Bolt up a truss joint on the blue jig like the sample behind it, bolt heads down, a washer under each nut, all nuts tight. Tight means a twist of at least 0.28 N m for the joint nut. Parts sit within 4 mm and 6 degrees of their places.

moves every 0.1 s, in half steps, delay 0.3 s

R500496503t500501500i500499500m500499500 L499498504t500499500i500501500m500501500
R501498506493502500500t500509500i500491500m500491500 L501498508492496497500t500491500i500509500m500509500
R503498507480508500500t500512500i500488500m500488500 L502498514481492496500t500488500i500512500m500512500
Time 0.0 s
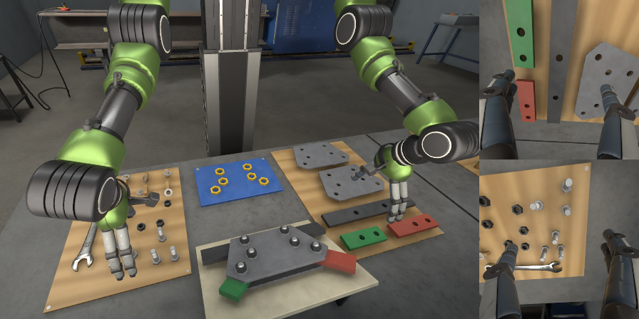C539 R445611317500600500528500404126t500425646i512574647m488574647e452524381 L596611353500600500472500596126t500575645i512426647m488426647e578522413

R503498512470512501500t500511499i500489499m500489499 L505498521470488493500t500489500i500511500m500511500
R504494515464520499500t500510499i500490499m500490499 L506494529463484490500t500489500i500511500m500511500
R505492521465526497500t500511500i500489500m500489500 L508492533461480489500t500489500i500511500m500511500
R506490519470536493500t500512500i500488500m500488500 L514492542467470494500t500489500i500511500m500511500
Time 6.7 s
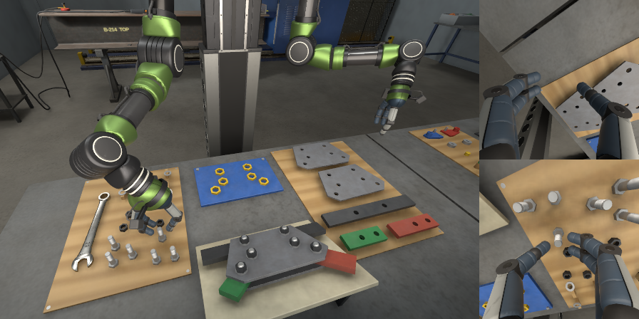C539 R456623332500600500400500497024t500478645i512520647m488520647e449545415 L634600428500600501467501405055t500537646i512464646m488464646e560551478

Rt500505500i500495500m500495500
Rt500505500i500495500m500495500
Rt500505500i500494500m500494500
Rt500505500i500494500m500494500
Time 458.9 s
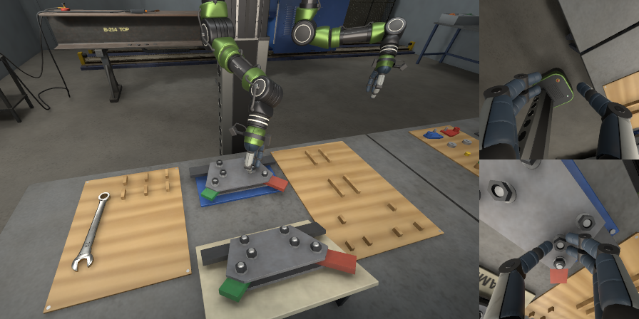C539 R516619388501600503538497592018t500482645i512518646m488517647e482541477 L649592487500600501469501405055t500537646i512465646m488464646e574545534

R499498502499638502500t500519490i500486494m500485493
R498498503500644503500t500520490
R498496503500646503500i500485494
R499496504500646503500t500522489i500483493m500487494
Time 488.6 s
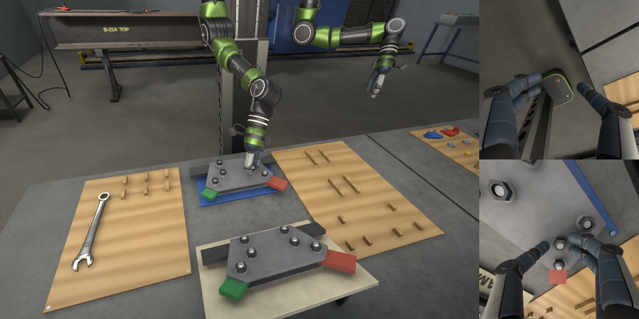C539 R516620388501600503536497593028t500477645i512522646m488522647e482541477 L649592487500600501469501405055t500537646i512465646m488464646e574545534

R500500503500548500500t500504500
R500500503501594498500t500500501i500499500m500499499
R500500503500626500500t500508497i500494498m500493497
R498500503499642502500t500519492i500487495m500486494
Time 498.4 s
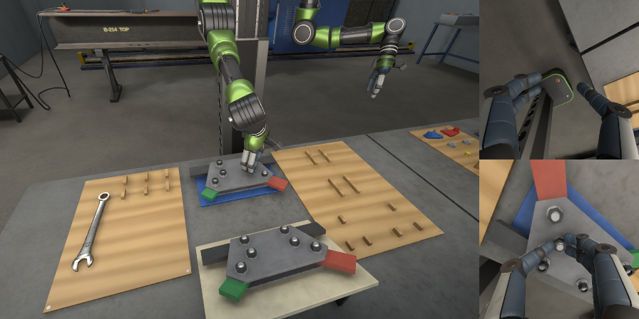C539 R516621389499600498446497416014t500483644i512515646m488515646e484529451 L649592487500600501469501405055t500537646i512465646m488464646e574545534

R498500499500580500500t500540470i500467480m500469481
R498498499498562499500t500539471i500468481m500471483
R497498500m500471483
Rt500538472i500471483
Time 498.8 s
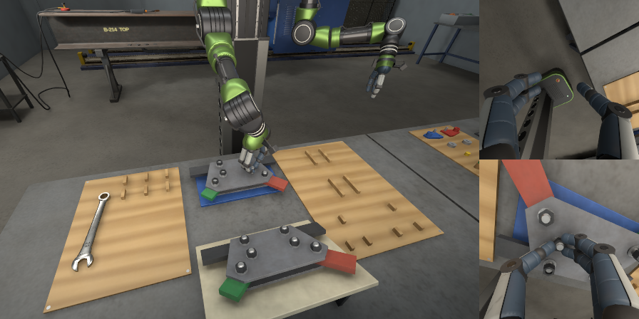C539 R516621389497600498424497435007t500486643i512511645m488510644e482532455 L649592487500600501469501405055t500537646i512465646m488464646e574545534

hold
hold
hold
hold
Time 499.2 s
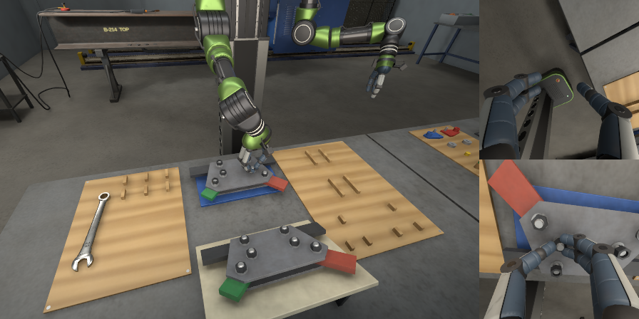C539 R516621389497600498412497452006t500487643i512510644m488510644e480534460 L649592487500600501469501405055t500537646i512465646m488464646e574545534

R496498499501530498500
R496498499501554498500
R497498500501554498500
hold
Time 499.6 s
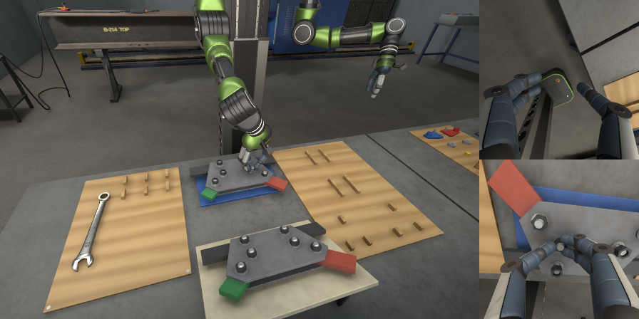C539 R516621389497600498412497453006t500487643i512510644m488510644e480535460 L649592487500600501469501405055t500537646i512465646m488464646e574545534

hold
hold
Rm500469482
hold
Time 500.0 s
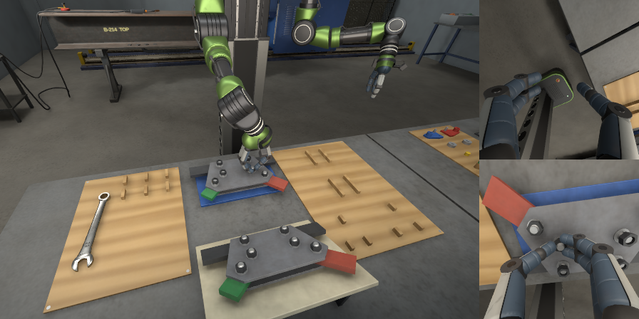C539 R516621389497600499403497475006t500487643i512510645m488511644e479537464 L649592487500600501469501405055t500537646i512465646m488464646e574545534

R496498502500508500500
R497498500500532500500
R497500500500554500500
R497498500500552500500
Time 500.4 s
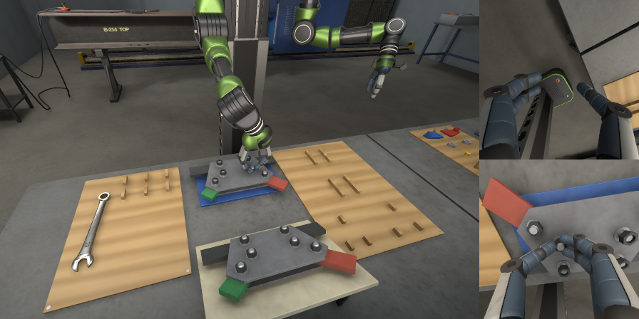C539 R516621389497600499403497477006t500487643i512510645m488511644e479537464 L649592487500600501469501405055t500537646i512465646m488464646e574545534

hold
R496500502
hold
hold
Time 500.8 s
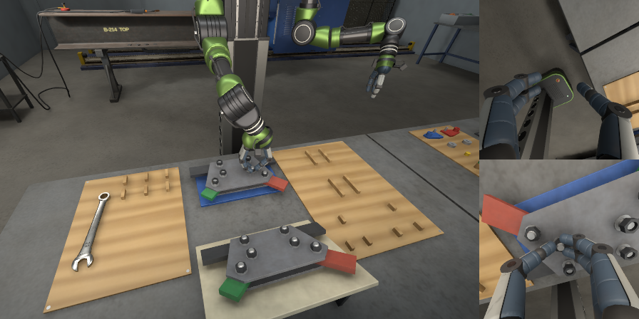C539 R517621389496600500400496498006t500487643i512509645m488511645e478538468 L649592487500600501469501405055t500537646i512465646m488464646e574545534

Rt500537473m500467480
hold
hold
hold
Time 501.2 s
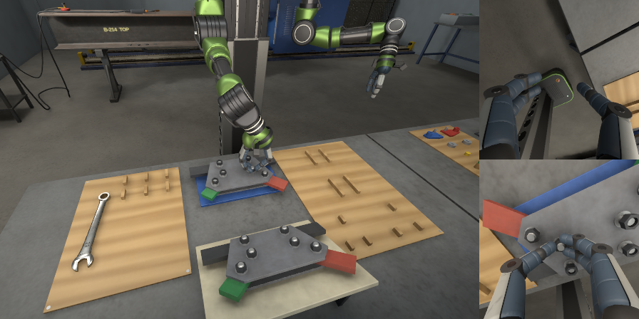C539 R517621389496600500400496502006t500487642i512509645m488512645e478539469 L649592487500600501469501405055t500537646i512465646m488464646e574545534

R496500502500522497500
R496500502500538497500
R495500504500538497500
hold
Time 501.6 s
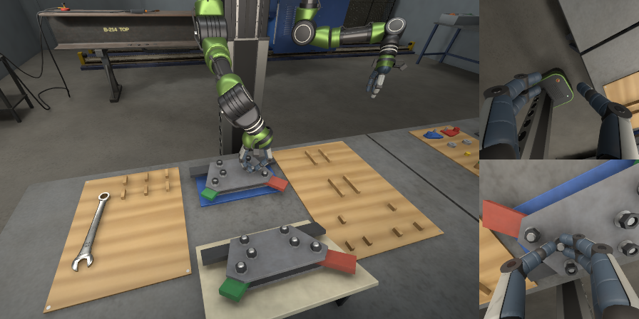C539 R517621389497600500400497504006t500487642i512509645m488512645e478539469 L649592487500600501469501405055t500537646i512465646m488464646e574545534

hold
hold
R495504506502504501500t500532478i500472481m500466480
R495504506
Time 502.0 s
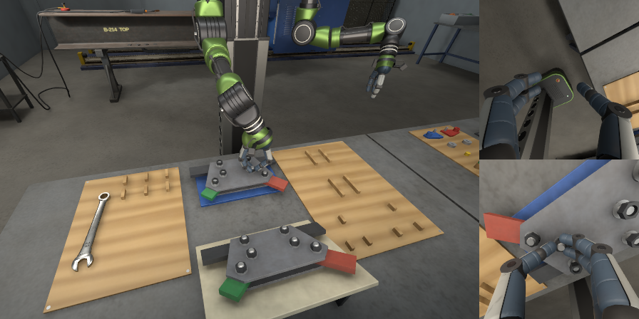C539 R517621388498600500402498519006t500488642i512509645m488513645e477540472 L649592487500600501469501405055t500537646i512465646m488464646e574545534

hold
hold
hold
hold
hold
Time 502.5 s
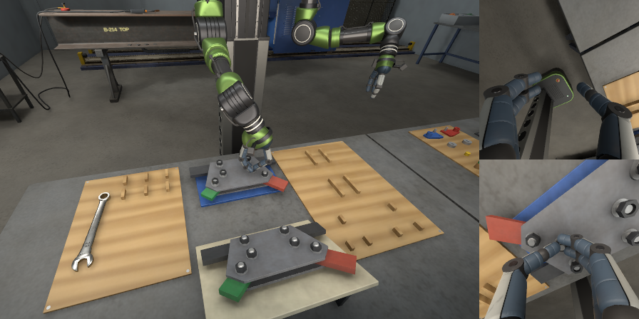C539 R517620388498600500402498521000t500493639i512506644m488514646e477540472 L649592487500600501469501405055t500537646i512465646m488464646e574545534

hold
Rt500530479i500475483
R495502506502502501500t500521488i500483489m500475487
R495498506t500501500i500501498m500493496
R495496506t500486506i500515502m500507500
R495496506503502502500t500483507i500518503m500508501
Rt500481506i500519504m500509501
Rt500486503i500508501m500505500
Rt500497500i500501500m500501500
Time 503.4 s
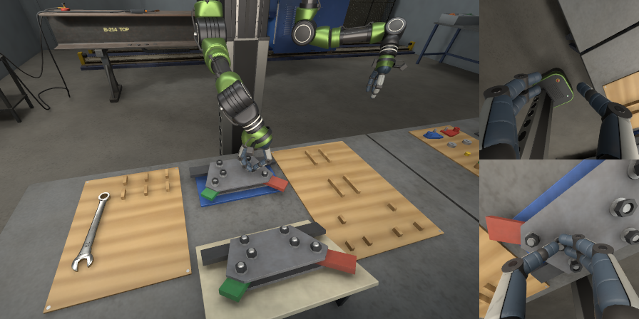C539 R516619388498600500402498522009t500488642i512512644m488516646e477540473 L649592486500600501469501405055t500537646i512465646m488464646e574545534

Rt500502499
Rt500504499i500498500
R499494502498498499500
R503480500498488499500
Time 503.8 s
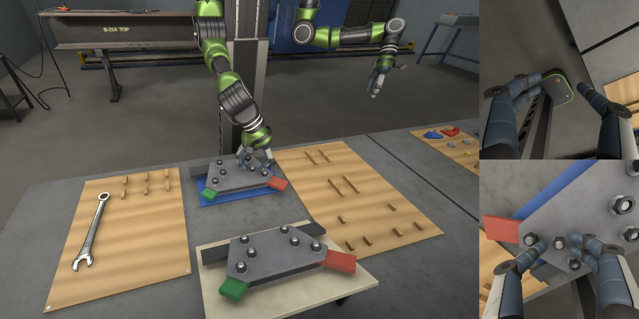C539 R516620389497600501403497523032t500473646i512524647m488523646e477540472 L649592487500600501469501405055t500537646i512465646m488464646e574545534

R508468496500478500500
R512468494500466500500
R516478492500458500500
R517488493500452500500
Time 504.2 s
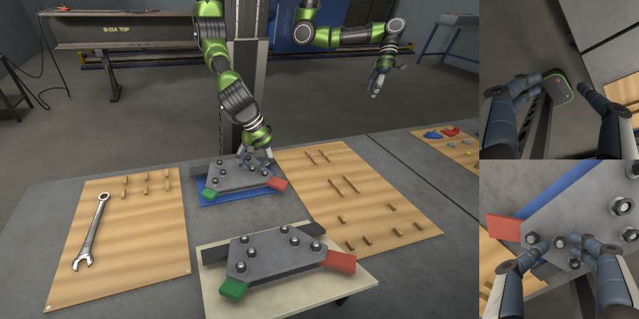C539 R516618389497600500402497520028t500477645i512522647m488522647e477540473 L649592487500600501469501405055t500537646i512465646m488464646e574545534

R519494491500450500500
R519496491500450500500
R519498491501450498500
R519500491501450498500
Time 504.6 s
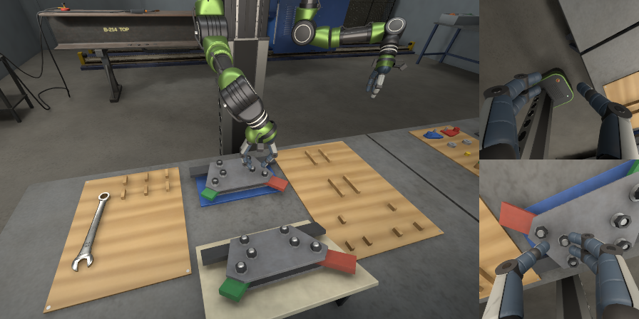C539 R519615387497600499400497494028t500477645i512522647m488522647e479538467 L649592487500600501469501405055t500537646i512465646m488464646e574545534

R519500491501450498500
R519500491500452500500
R516500492500452500500
R515508493500456500500
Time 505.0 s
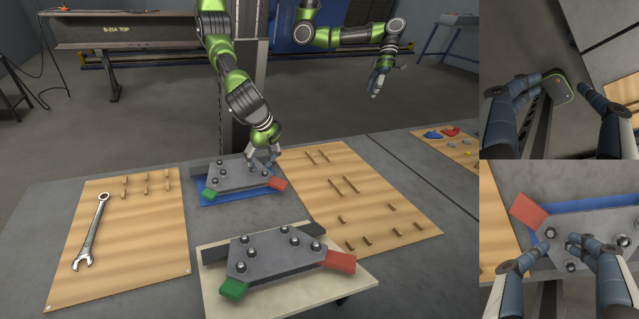C539 R523615385498600499406497467028t500477645i512522647m488522647e482534459 L649592487500600501469501405055t500537646i512465646m488464646e574545534

R512516494500462500500
R508524496500474500500
R504526498
R500520500
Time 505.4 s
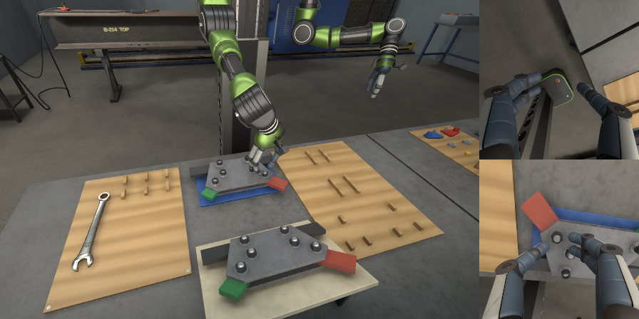C539 R525616384498600498416497447028t500477645i512522647m488522647e485530453 L649592487500600501469501405055t500537646i512465646m488464646e574545534

R499510502
hold
hold
hold
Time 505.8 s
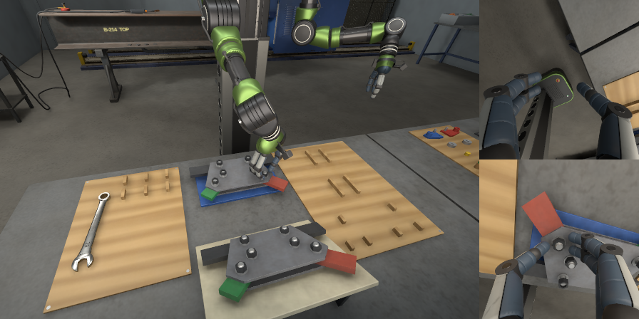C539 R526620383498600498420497439028t500477645i512522647m488522647e488525447 L649592487500600501469501405055t500537646i512465646m488464646e574545534

R498500503t500504500i500496500m500496500
R498500506t500511500i500489500m500489500
R498502506500506500500t500511496i500491497m500491497
R498502506500514500500t500502500i500498500m500498500
R498502503500534500500t500504499i500497499m500497499
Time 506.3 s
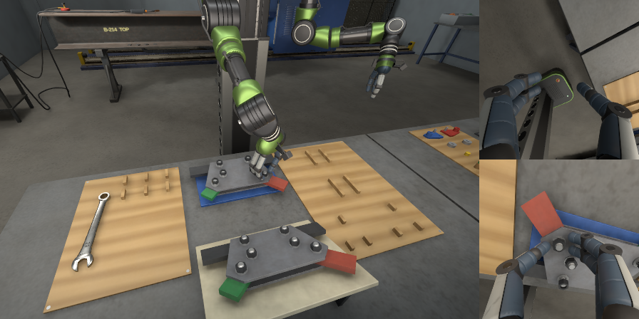C539 R526620383498600498420497439024t500479645i512520647m488520647e488525447 L649592487500600501469501405055t500537646i512465646m488464646e574545534

R498500503500548500500t500521490i500484494m500482493
R498502503500544500500t500536477i500470485m500470485
R496500502t500540470i500467480m500468481
Rm500467481
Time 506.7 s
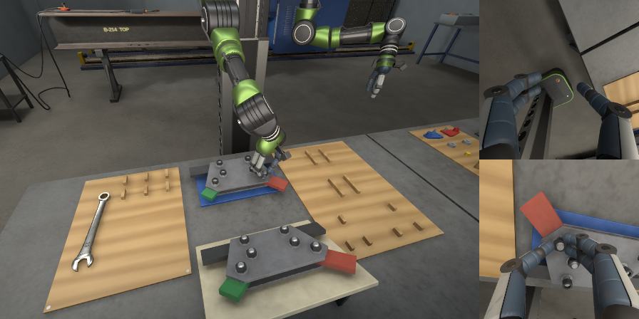C539 R526621384498600499413497451009t500486644i512513646m488512645e486527450 L649592487500600501469501405055t500537646i512465646m488464646e574545534

hold
Rt500538472m500467480
hold
hold
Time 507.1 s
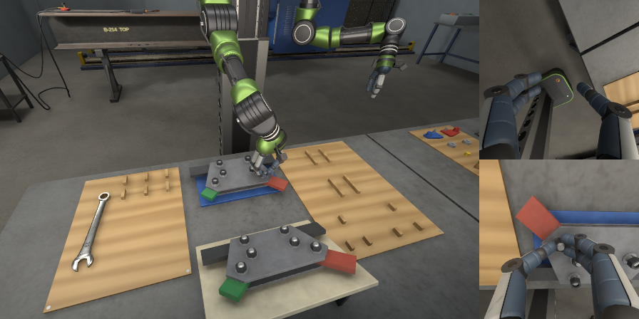C539 R526621384497600499408496461008t500487643i512512645m488513645e486529453 L649593487500600501469501405055t500537646i512465646m488464646e574545534

hold
hold
hold
hold
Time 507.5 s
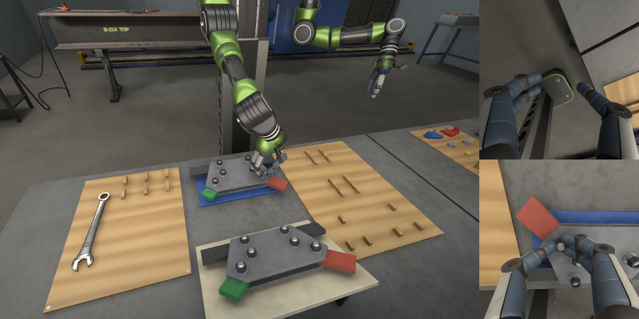C539 R526621384497600498408496461008t500487643i512512645m488513645e486529453 L649592487500600501469501405055t500537646i512465646m488464646e574545534

R495500504501524498500
R495498504501540498500
R495498504501540498500
hold
hold
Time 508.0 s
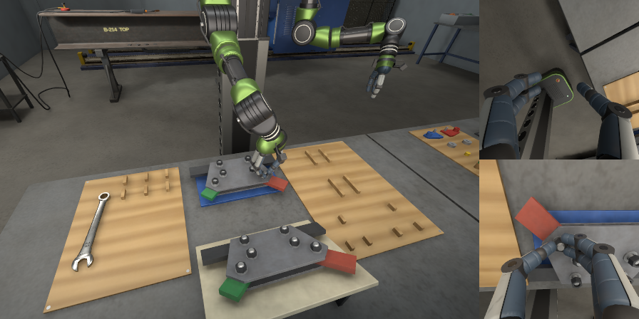C539 R526621384496600499405496469008t500487643i512511645m488513646e485531454 L649593487500600501469501405055t500537646i512465646m488464646e574545534

hold
hold
hold
hold
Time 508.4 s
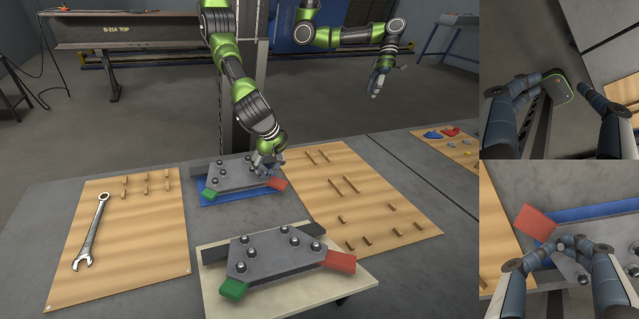C539 R526621383496600499402496479007t500487643i512511645m488513646e484532456 L649593487500600501469501405055t500537646i512465646m488464646e574545534

hold
hold
hold
hold
R495498504501516498500
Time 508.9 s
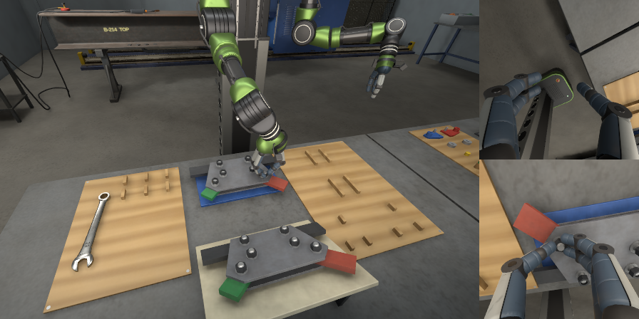C539 R526621383496600499402496479007t500487643i512511645m488513646e484532457 L649593487500600501469501405055t500537646i512465646m488464646e574545534

R495498504501526498500
R495498504501526498500
Rt500537473m500466479
hold
hold
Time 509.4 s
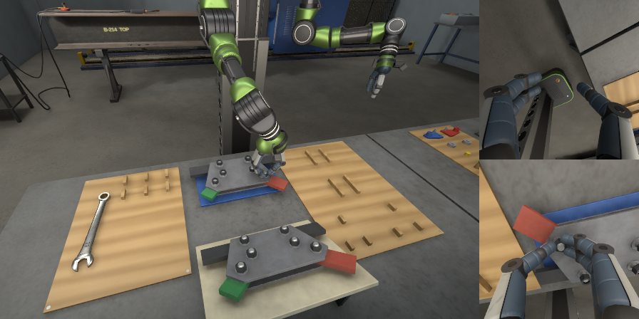C539 R527621383496600499401496487007t500487643i512511645m488513646e484533458 L649593487500600501469501405055t500537646i512465646m488464646e574545534

hold
Rt500530482i500476487m500473486
Rt500511495i500491496m500490496
Rt500499500i500501500m500501500
Rt500498500i500502500m500502500
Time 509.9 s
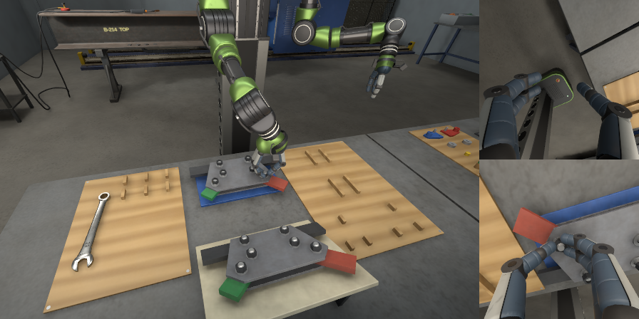C539 R527621383496600499401496490007t500487643i512511645m488513646e484533459 L649593487500600501469501405055t500537646i512465646m488464646e574545534

Rt500498500i500503500m500504500
Rt500497500i500504500m500505500
Rt500494500i500508500m500506500
Rt500493501i500509501m500505501
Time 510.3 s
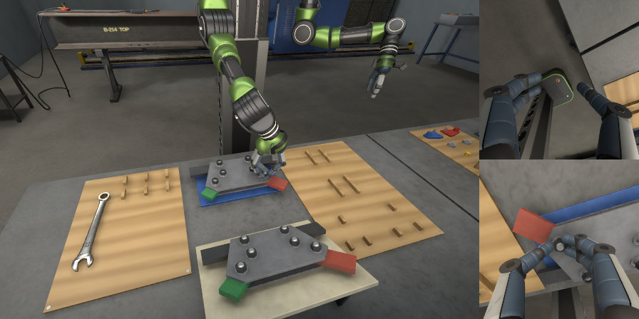C539 R526621383497600500400497491014t500483644i512514646m488515646e483533459 L649592487500600501469501405055t500537646i512465646m488464646e574545534

Rt500496502i500506501
Ri500502501
R496496502498496499500m500501500
R495478504500482500500
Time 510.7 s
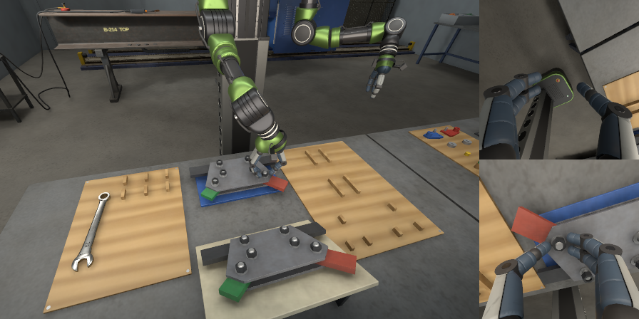C539 R526621384497600500400497492026t500478644i512521646m488521646e483533459 L649592487500600501469501405055t500537646i512465646m488464646e574545534

R493458507500464500500
R493454507500440500500
R491466513501422498500
R491480513501410498500
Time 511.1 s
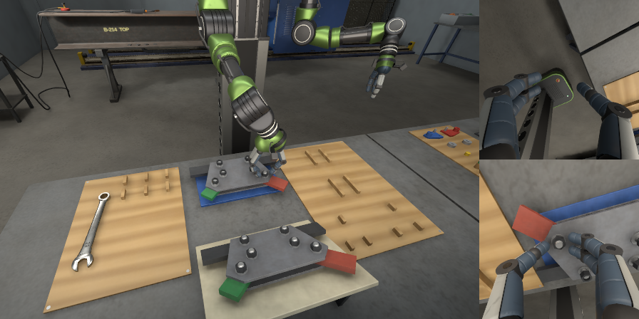C539 R526618384497600499401497484028t500477646i512522647m488522646e483534459 L649592487500600501469501405055t500537646i512465646m488464646e574545534

R491490513503404500500
R492494514503402500500
R492496514503402500500
R489496515503402500500
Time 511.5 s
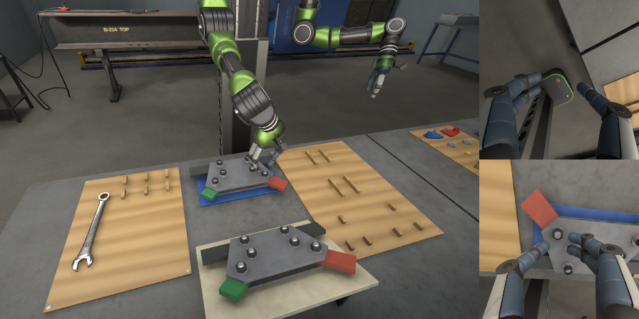C539 R524614386498600498419497442028t500477646i512522647m488522646e484531454 L649592487500600501469501405055t500537646i512465646m488464646e574545534

R488496516503402500500
R488496516503402500500
R489498515502402501500
R489498515502404501500
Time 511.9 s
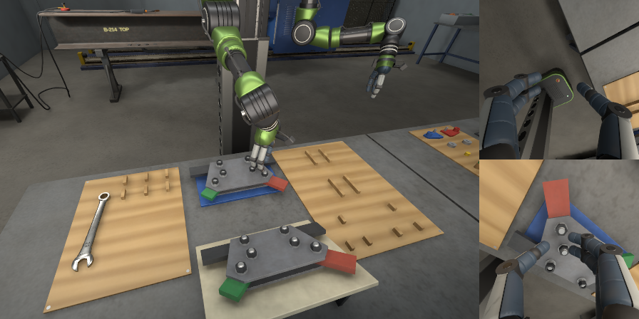C539 R523614387499600498454498411028t500477646i512522647m488522646e487527449 L649592486500600501469501405055t500537646i512465646m488464646e574545534

R491496516503404502500
R491496516503402502500
R489496515502402501500
R489498515502402501500
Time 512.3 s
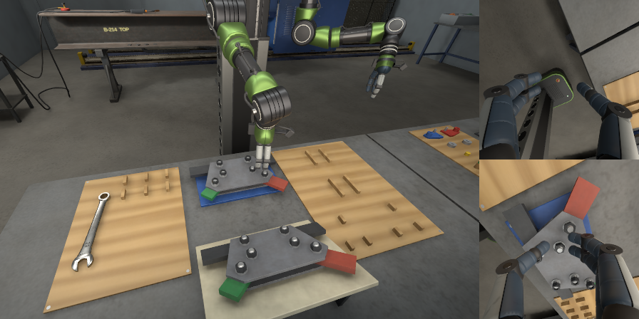C539 R521614389500600498512498401028t500477646i512522647m488522646e492523446 L649592487500600501469501405055t500537646i512465646m488464646e574545534

R488500516500402503500
R488498516500402503500
R488498516500402503500
R488496516500402503500
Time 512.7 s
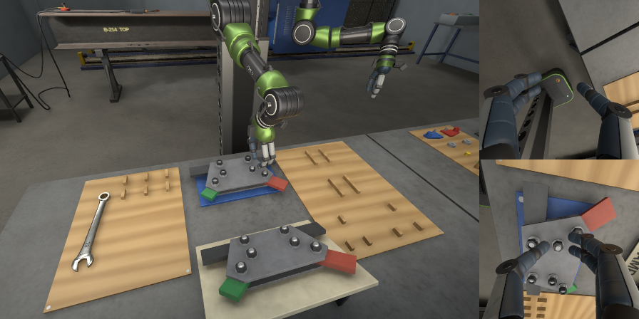C539 R520614391500600499556499417028t500477646i512522647m488522646e494523448 L649592487500600501469501405055t500537646i512465646m488464646e574545534

R488498516500402503500
R488498516500402503500
R487498515499402502500
R488498516499402502500
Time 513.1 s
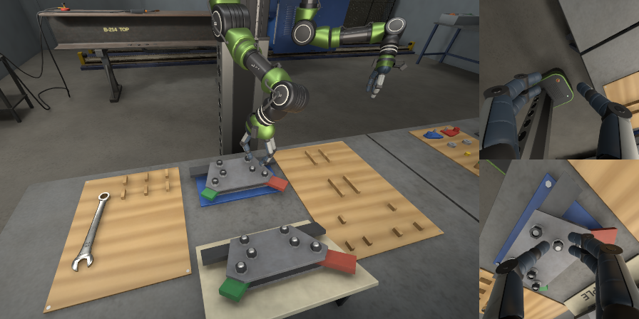C539 R519614393500600499591500458028t500477646i512522647m488522646e494529456 L649592487500600501469501405055t500537646i512465646m488464646e574545534

R488498516499402502500
R487498515499402502500
R487498515497402500500
R487500515496402502500
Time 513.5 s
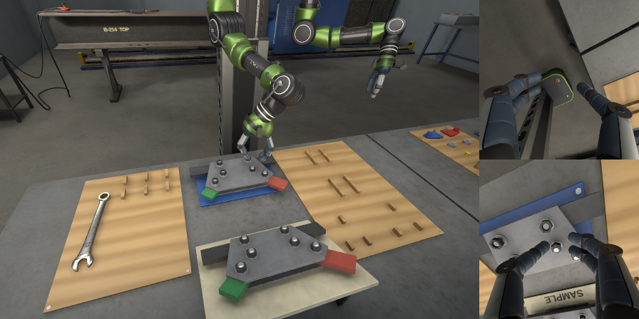C539 R517614395500600499599500510028t500477646i512522647m488522646e491536467 L649592487500600501469501405055t500537646i512465646m488464646e574545534

R488500516497402500500
R487500515497402500500
R487500515497402500500
R487500515497402500500
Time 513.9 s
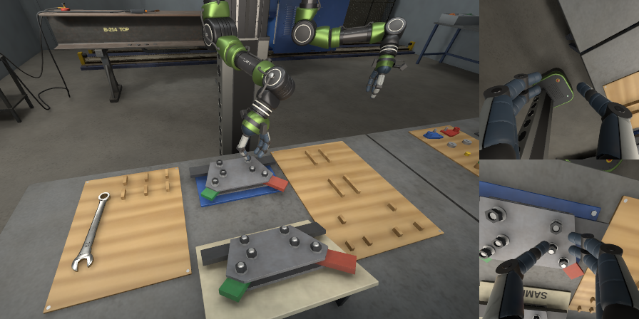C539 R516614397500600498580501560028t500477646i512522647m488522646e484541478 L649592487500600501469501405055t500537646i512465646m488464646e574545534

R488502513496404499500
R487510511496414499500
R490518510496428499500
R493524507498452499500
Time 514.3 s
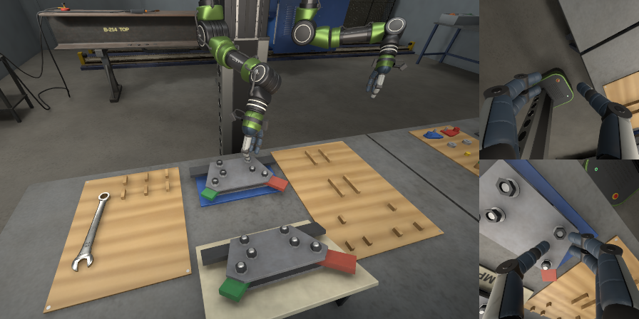C539 R514614399501600498538501593028t500477646i512522647m488522646e477544488 L649592487500600501469501405055t500537646i512465646m488464646e574545534

R494526505498474499500
R495522504
hold
hold
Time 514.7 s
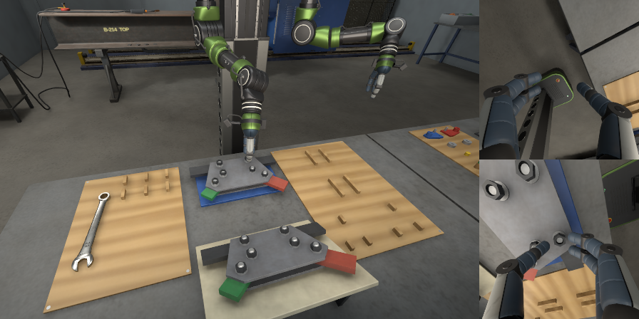C539 R513617401502600497500503600028t500477646i512522647m488522646e472545495 L649592487500600501469501405055t500537646i512465646m488464646e574545534

hold
hold
R497500500500504500500t500505500i500496500m500496500
R498500499501506498500t500506500i500495500m500495500
